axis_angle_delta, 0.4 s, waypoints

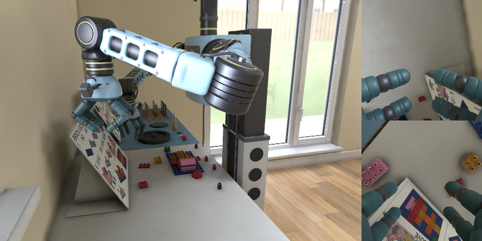R 336 -214 128, -4 -4 -100, -73 68 0, 57, tips 18 -37 131, 19 36 131, -19 37 131, -19 -36 131. L 422 339 318, 0 0 -100, 94 -34 0, 22, tips 19 19 109, 19 -19 109, -19 -19 109, -19 19 109. Base. Camera 392 961 511, -23 -94 -27, -97 24 -1

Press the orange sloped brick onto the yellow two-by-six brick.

right position: 7.5 -10.2 1.9; rotation: -0.11 0.17 -0.98 35.6; gripper: 5.7; thumb: 0.0 -0.1 0.0; index: 0.0 0.1 0.0; middle: 0.0 0.1 0.0; ring: 0.0 -0.1 0.0
left position: 0.0 0.0 0.0; gripper: 2.2; thumb: 0.0 0.0 0.0; index: 0.0 0.0 0.0; middle: 0.0 0.0 0.0; ring: 0.0 0.0 0.0
base: 0.0 0.0 0.0
